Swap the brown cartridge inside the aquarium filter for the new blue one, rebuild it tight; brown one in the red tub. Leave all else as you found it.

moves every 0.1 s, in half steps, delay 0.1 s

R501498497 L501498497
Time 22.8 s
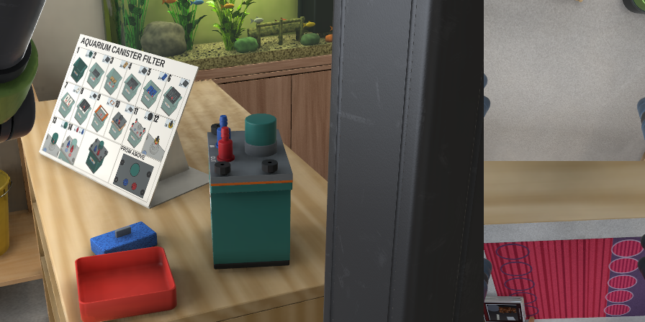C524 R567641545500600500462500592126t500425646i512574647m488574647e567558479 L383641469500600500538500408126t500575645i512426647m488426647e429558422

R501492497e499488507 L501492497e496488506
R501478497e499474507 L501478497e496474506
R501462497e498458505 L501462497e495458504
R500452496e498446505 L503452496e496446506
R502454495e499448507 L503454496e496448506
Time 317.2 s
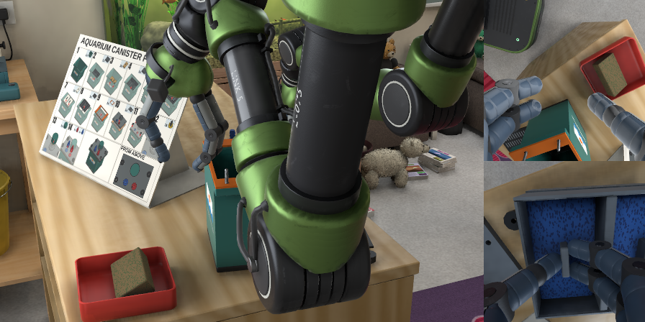C524 R526643592499600495511495401005t500489645i512512646m488511647e566587499 L478595470499600500407500538040t500530646i512472646m488472647e513591397

hold
Ri500501500
Rt500498500m500502500
R499486498t500498501
R498464496t500498501
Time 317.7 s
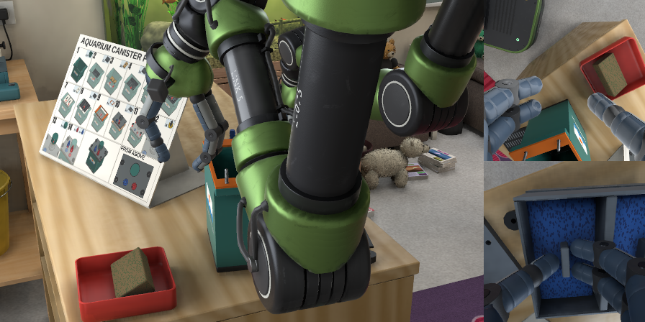C524 R526643592499600495511495401011t500486645i512514646m488514647e566587499 L478595470499600500407500538040t500530646i512472646m488472647e513591397

R503446492
R510442480500502500500
R519448466499504498500
R531458454499506498500
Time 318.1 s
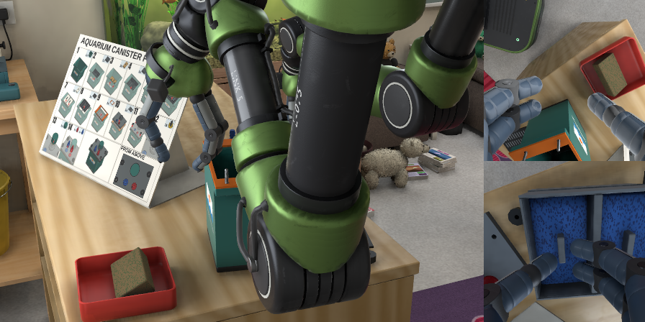C524 R527635590499600495510495401012t500485645i512514646m488514647e566588497 L478595470500600500407500538040t500530646i512472646m488472647e513591397

R532474451499508498500
R526494461
R514506473
R506508486
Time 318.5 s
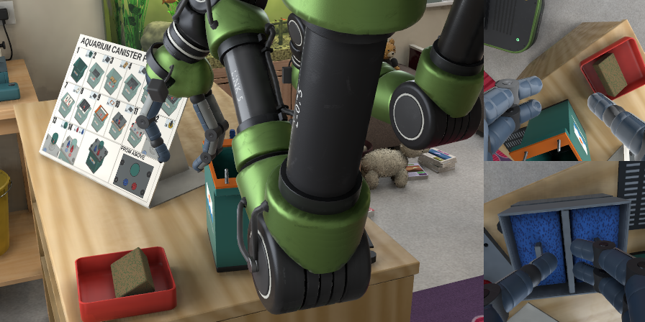C524 R531633584500600495507495400012t500485645i512514646m488514647e569590492 L478595470499600500407500538040t500530646i512472646m488472647e513591397

hold
hold
hold
hold
R489512496t500496500i500504500m500503500
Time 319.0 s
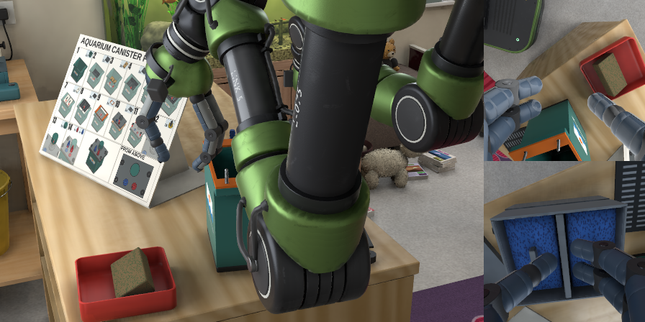C524 R531634583500600495507495400012t500485645i512514646m488514647e569590491 L478595470500600500407500538040t500530646i512472646m488472647e513591397

R477526498
R470540497t500497500
R471542496
R480540496
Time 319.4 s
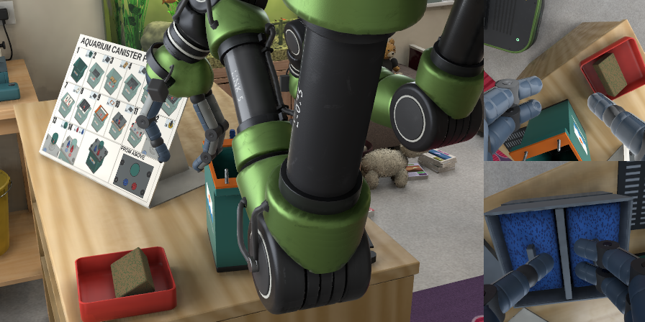C524 R528638583500600495507495400019t500481645i512517646m488517647e568590492 L478595470499600500407500538040t500530646i512472646m488472647e513591397

R489532496500500500500
R496520497
hold
R501502497
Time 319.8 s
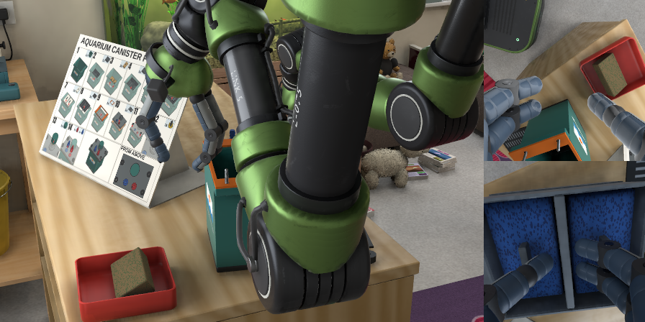C524 R526643583500600494507494400019t500481645i512518646m488517647e568590492 L478595470499600500407500538040t500530646i512472646m488472647e513591397

hold
hold
Rt500505500i500496500m500495500
hold
Ri500496500m500495500
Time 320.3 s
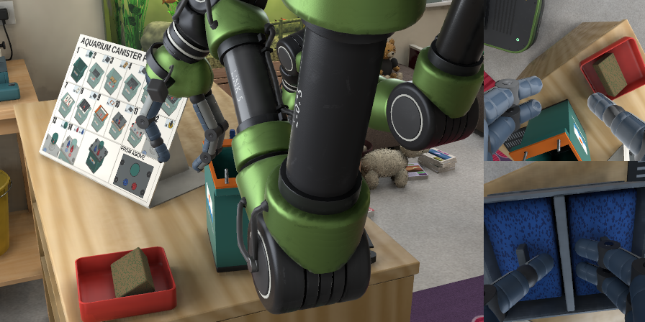C524 R526643583500600494507494400015t500483645i512517646m488516647e568590492 L478595470500600500407500538040t500530646i512472646m488472647e513591397

Rt500505500i500496500m500494500
Rt500505500i500496500m500494500
Rt500505500i500496500m500499499
Rt500499500i500496500
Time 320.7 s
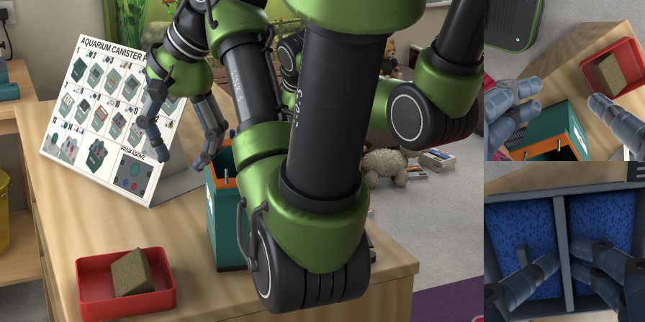C524 R526643583500600494507494400006t500488646i512512646m488511647e568590492 L478595470499600500407500538040t500530646i512472646m488472647e513591397

Rt500499500i500498500m500501499
Rt500509496i500494498m500490497
Rt500518491i500488494m500484494
R501486497t500524487i500483492m500480492
R502462499i500484492
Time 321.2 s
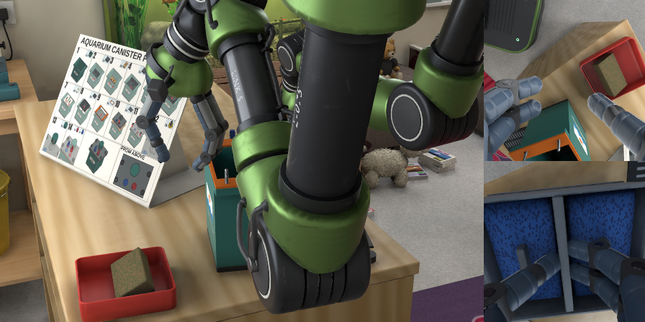C524 R526643583500600494507494400003t500490645i512510646m488510646e568590492 L478595470499600500407500538040t500530646i512472646m488472647e513591397

R497428499
R489396496500502500500
R479374493502504499500
R467362487501506497500
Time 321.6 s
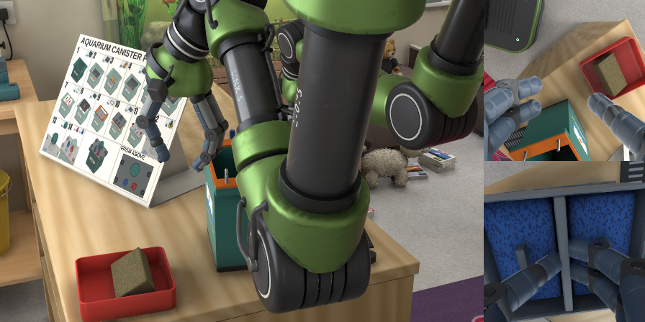C524 R525633583500600495506495400002t500491645i512510646m488509647e566589494 L478595470499600500407500538040t500530646i512472646m488472647e513591397

R458358478503506496500
R453362467503506496500
R451376455505506496500
R457396443505504496500
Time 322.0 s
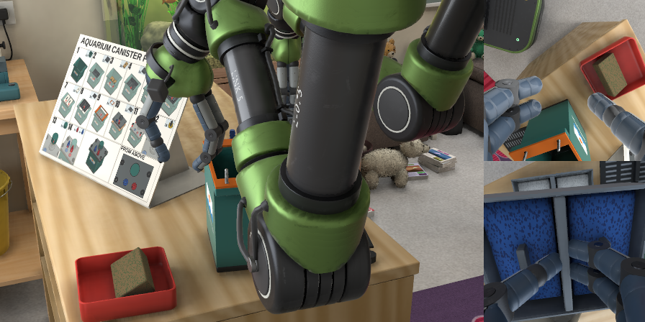C524 R519611580501600496503496400002t500491645i512510646m488509647e561587497 L478595470500600500407500538040t500530646i512472646m488472647e513591397

R460420431505502496500
R465442417505498496500t500521489m500481491
R464464397505494496500
R463480376505492496500
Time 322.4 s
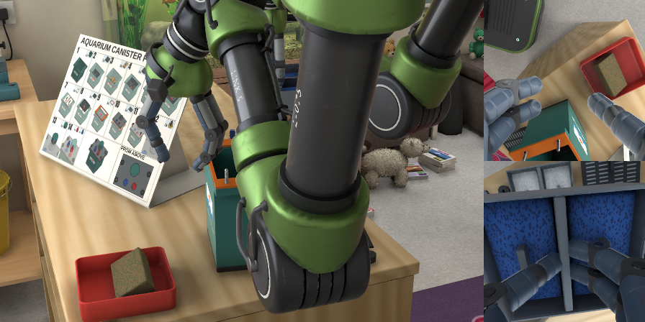C524 R512599570504600499502499400002t500491645i512510646m488509647e558587494 L478595470499600500407500538040t500530646i512472646m488472647e513591397

R462494361505490496500
R461504354504490494500
R465510362503490496500
R469514375503490496500
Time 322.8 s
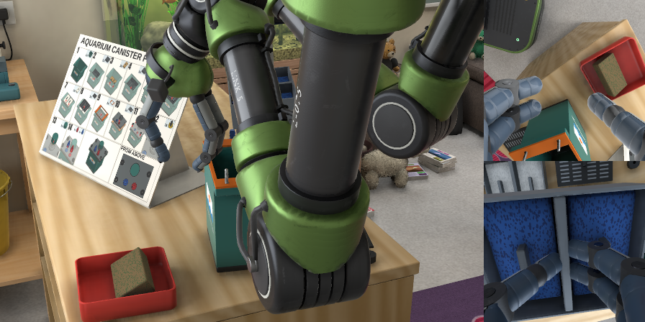C524 R506598549506600503508502400002t500491645i512510646m488509647e560590483 L478595470499600500407500538040t500530646i512472646m488472647e513591397

R474516395501492497500
R479520419501494497500
R484526443499496498500
R490532469
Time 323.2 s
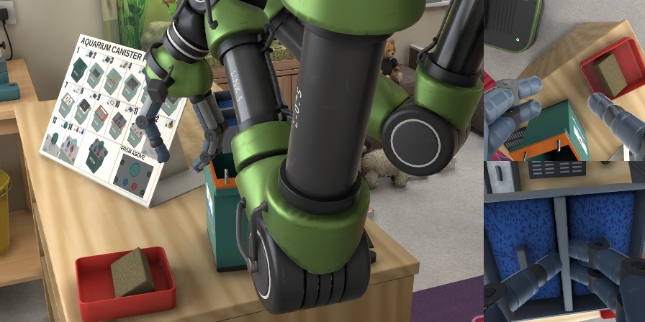C524 R502601534508600504512503401002t500491645i512510646m488509647e562592477 L478595470500600500407500538040t500530646i512472646m488472647e513591397

R496532487
hold
hold
hold
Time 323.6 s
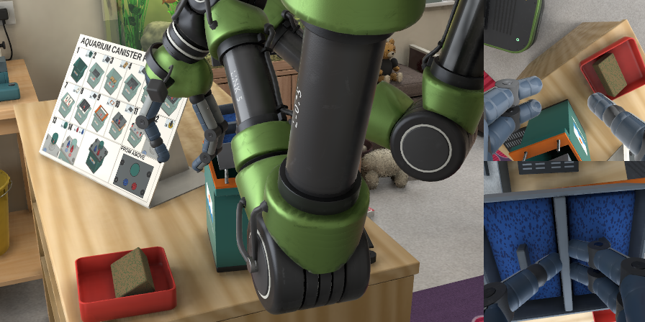C524 R500606530508600504513503401002t500491645i512510646m488509647e565592475 L478595470500600500407500538040t500530646i512472646m488472647e513591397

Rt500520490i500484492m500480490
hold
R501500497
R501506497496498502500
R499514498493496503500
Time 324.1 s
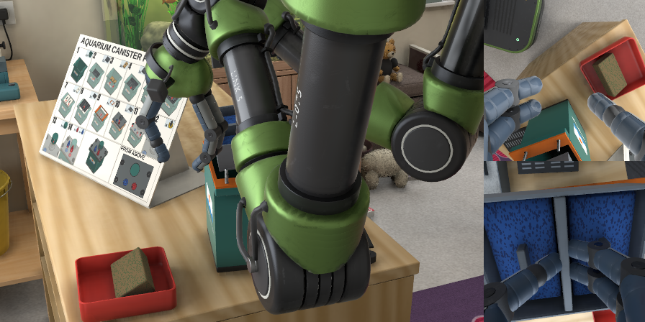C524 R500606530508600503513502401002t500490645i512510646m488509647e565592475 L478595470500600500407500538040t500530646i512472646m488472647e513591397

R499518498493496503500
R500518500
R501516497
R499512494
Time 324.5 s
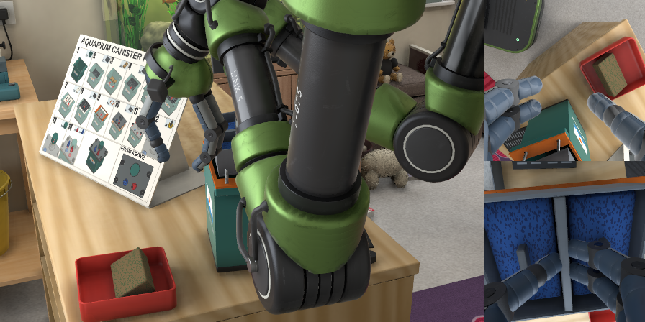C524 R500609530507600500514499401002t500490645i512510646m488509647e566593475 L478595470500600500407500538040t500530646i512472646m488472647e513591397

R495508489
R493504486
R495506489495500504500
R498510496493500508500
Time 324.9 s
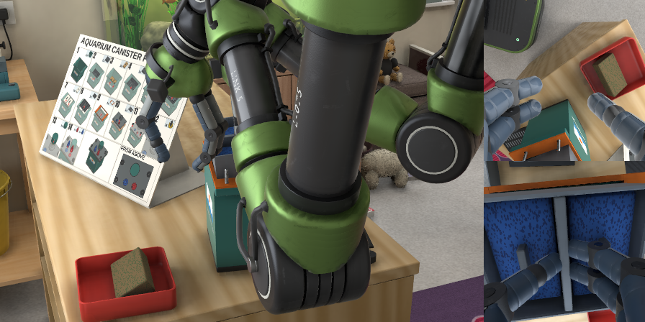C524 R499611529506600500515499401002t500490645i512510646m488509647e566593474 L478595470500600500407500538040t500530646i512472646m488472647e513591397

R504516503487500511500
R505520506487500511500
R507522505486500509500
R507526505490500507500
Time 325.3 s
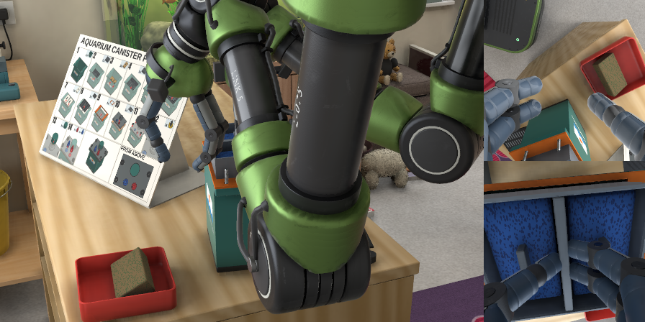C524 R499614530501600493515493401002t500490645i512510646m488509647e568593474 L478595470499600500407500538040t500530646i512472646m488472647e513591397

R506534504
R504546500
R504560498
R504570498
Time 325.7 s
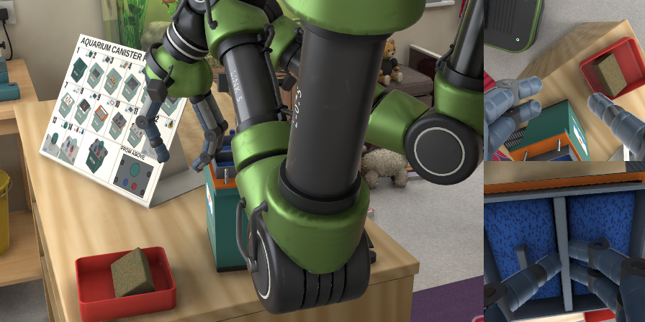C524 R500621530499600490515491402002t500490645i512510646m488509647e571593473 L478595470500600500407500538040t500530646i512472646m488472647e513591397

R504576500m500479489
R503576501
R503568501
R500558500
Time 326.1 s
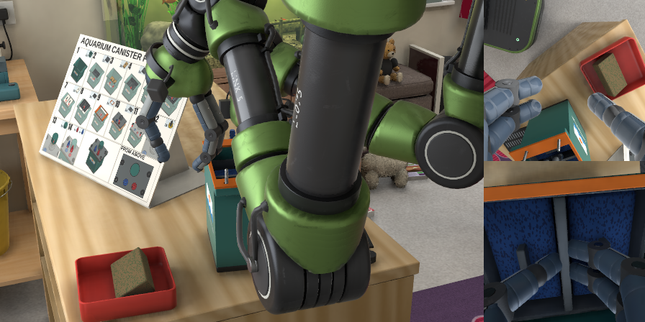C524 R500633531499600490515491402002t500490645i512510646m488509646e573594472 L478595470500600500407500538040t500530646i512472646m488472647e513591397

R502546499
R502536499
hold
hold
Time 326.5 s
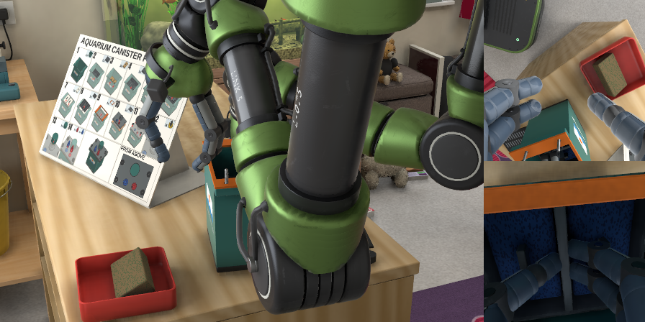C524 R500640531499600490515491402002t500490645i512510646m488509646e574594471 L478595470500600500407500538040t500530646i512472646m488472647e513591397

R499500498
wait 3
Rt500510496i500492497m500489495
R502500499t500499500i500499500m500499500
Rt500499500i500501500m500501500
Rt500497500i500503500m500503500
Rt500497500i500504500m500503500
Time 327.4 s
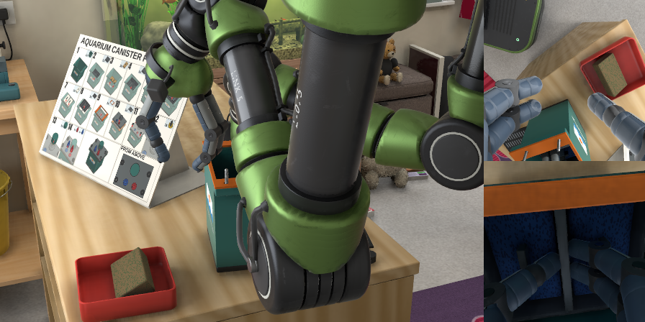C524 R500640531499600491515491402006t500488645i512512646m488511647e574594471 L478595470500600500407500538040t500530646i512472646m488472647e513591397

Rt500493500i500506500m500507500
Rt500492501
R501498497t500491501
Rt500492501
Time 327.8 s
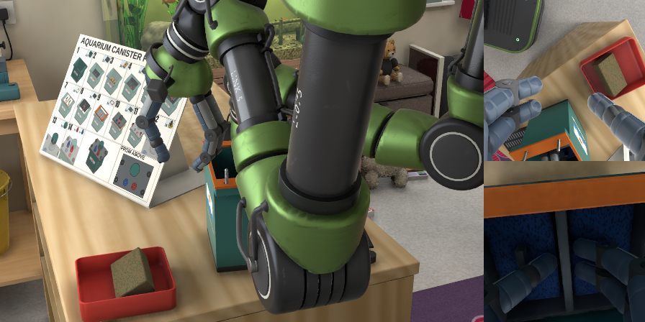C524 R500640531499600491515491402017t500483645i512517646m488517647e574594471 L478595470500600500407500538040t500530646i512472646m488472647e513591397

hold
R500488500t500495501
R500468500
R500436500
R500406496t500500501
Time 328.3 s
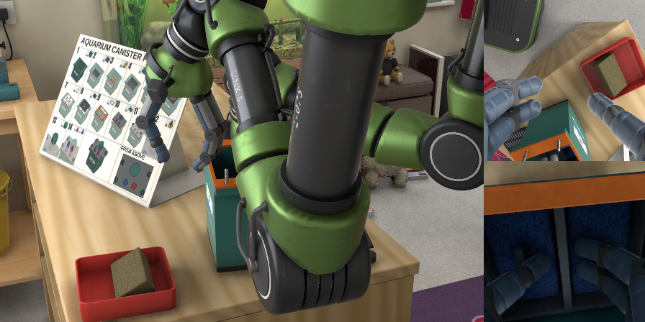C524 R500638531499600491515491402024t500477646i512518646m488518647e574594471 L478595470500600500407500538040t500530646i512472646m488472647e513591397

R501392493t500503500
R501392493t500504499
R507406501
R519428515
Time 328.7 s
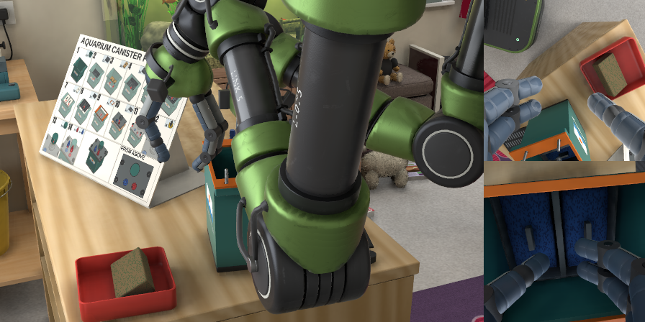C524 R500622531499600491515491402021t500479646i512518646m488518647e571593473 L478595470500600500407500538040t500530646i512472646m488472647e513591397

R539450535t500501500
R557466555
R574480571502502499500
R585490585
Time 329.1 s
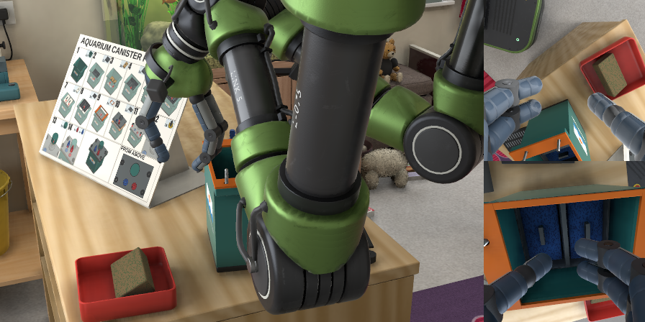C524 R506614536499600491515491402020t500481645i512518646m488518647e570593475 L478595470500600500407500538040t500530646i512472646m488472647e513591397

R588504595
R584520601504504498500
R575540606504504498500
R562560606504506498500
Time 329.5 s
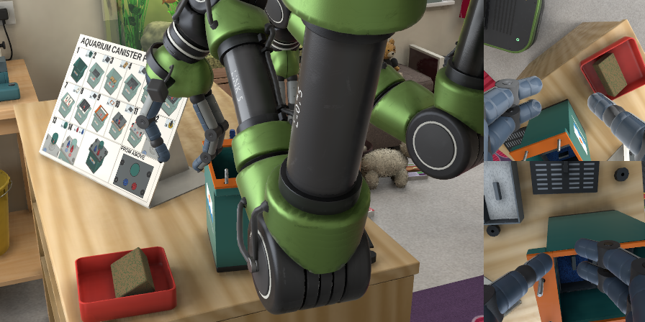C524 R518614550499600491514491401020t500481645i512518646m488518647e572593477 L478595470500600500407500538040t500530646i512472646m488472647e513591397

R548574605504506498500
R536582603504506498500
R527584598504506498500
R523582589504506500500
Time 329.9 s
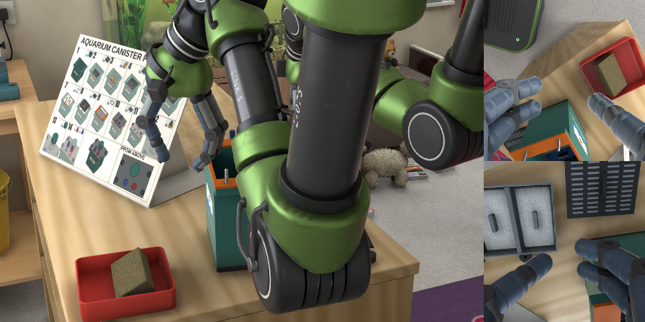C524 R527626569500600492510492401020t500481645i512518646m488518647e571592485 L478595470500600500407500538040t500530646i512472646m488472647e513591397

R520576575504506500500
R518570560
R514562542504504498500
R509552524
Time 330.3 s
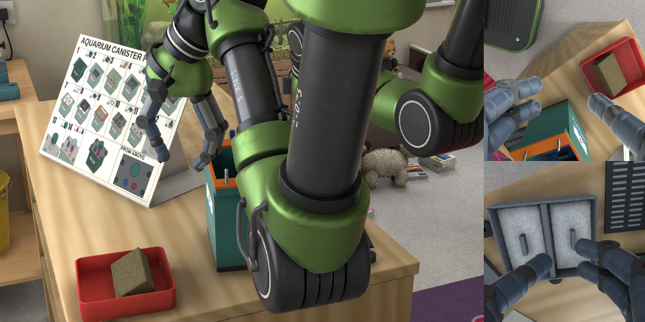C524 R530638580500600493507493401020t500481645i512518646m488518647e570591489 L478595470499600500407500538040t500530646i512472646m488472647e513591397

R505538511
R504522503
hold
hold
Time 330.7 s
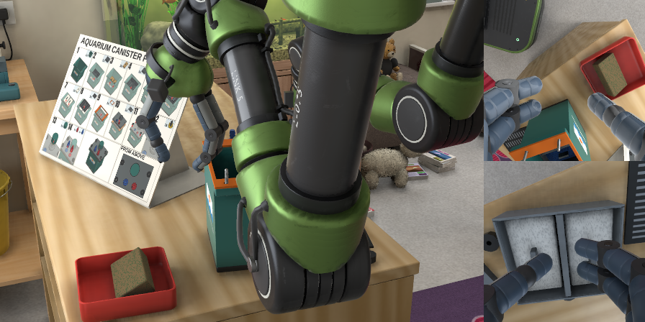C524 R532645584501600494506494400020t500481645i512518646m488518647e570590491 L478595470499600500407500538040t500530646i512472646m488472647e513591397

hold
hold
R488512497t500501500m500499499
R478528495
R471540494
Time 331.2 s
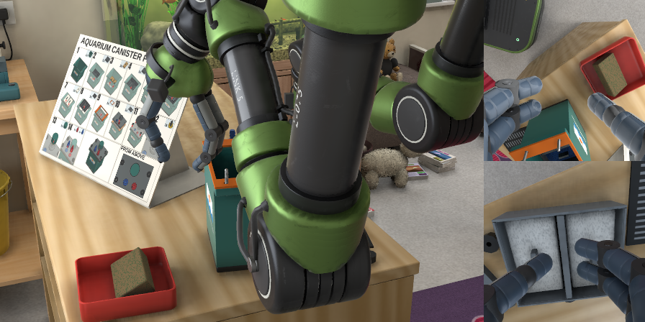C524 R531646584501600494506494400019t500481645i512518646m488518647e569590492 L478595470499600500407500538040t500530646i512472646m488472647e513591397

R472544493
R481540493
R490534494
R497522495
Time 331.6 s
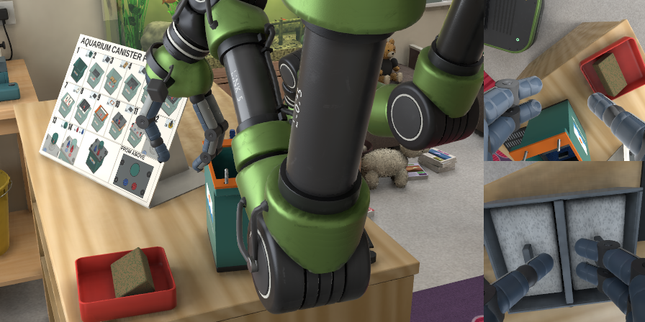C524 R527653583501600494506494400019t500482645i512518646m488517646e568589493 L478595470500600500407500538040t500530646i512472646m488472647e513591397

hold
hold
hold
Rt500503500i500496500m500497500
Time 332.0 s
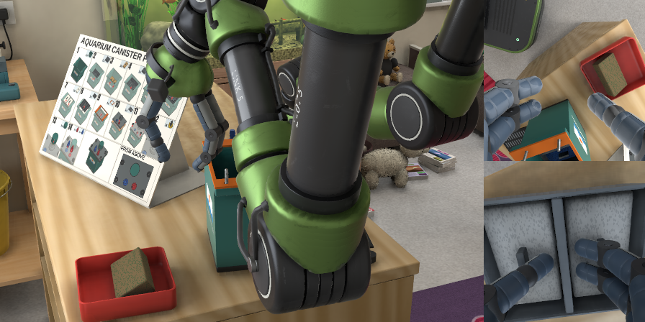C524 R526655583500600494506494400019t500482645i512518646m488517646e568589493 L478595470499600500407500538040t500530646i512472646m488472647e513591397

Rt500504500i500495500m500496500
Rt500504500
Rt500504500i500495500m500496500
Rt500504500i500495500m500496500
Rt500504500i500495500m500496500
